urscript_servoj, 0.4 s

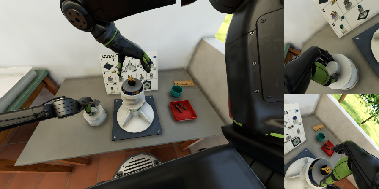R joints 138 2 -120 86 123 -107 149, 426 -64 347, 0 -1 -100, 8 -100 1, 96, tips 15 -10 124, 21 101 126, 4 104 125, -12 104 122, -28 103 103. L joints 92 54 -112 124 40 -65 86, 456 197 85, 0 0 -100, -100 0 0, 36, tips 15 -21 124, 21 -72 126, 3 -72 125, -12 -66 122, -28 -68 109. Torso joints 329. Camera 97 -16 582, 62 -16 -77, -25 -97 0
servoj([2.4067, 0.0377, -2.0887, 1.5085, 2.1381, -1.8640, 2.5954]) # right
rq_move(0) # right
set_thumb([0.015, -0.010, 0.124]) # right
set_index([0.021, 0.101, 0.126]) # right
set_middle([0.004, 0.104, 0.125]) # right
set_ring([-0.012, 0.104, 0.122]) # right
set_little([-0.028, 0.103, 0.103]) # right
servoj([1.5984, 0.9493, -1.9515, 2.1633, 0.6928, -1.1317, 1.4960]) # left
rq_move(159) # left
set_thumb([0.015, -0.021, 0.124]) # left
set_index([0.021, -0.072, 0.126]) # left
set_middle([0.003, -0.072, 0.125]) # left
set_ring([-0.012, -0.066, 0.122]) # left
set_little([-0.028, -0.068, 0.109]) # left
set_torso([0.329])

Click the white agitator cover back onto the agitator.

servoj([2.4588, 0.2954, -2.1542, 1.6834, 1.9478, -1.7897, 2.3583]) # right
set_index([0.021, 0.103, 0.125]) # right
servoj([1.7383, 0.9179, -1.8773, 2.2165, 0.8878, -1.2295, 1.4498]) # left
rq_move(200) # left
set_thumb([0.017, -0.050, 0.115]) # left
set_index([0.020, -0.054, 0.121]) # left
set_middle([0.004, -0.062, 0.122]) # left
set_ring([-0.012, -0.067, 0.122]) # left
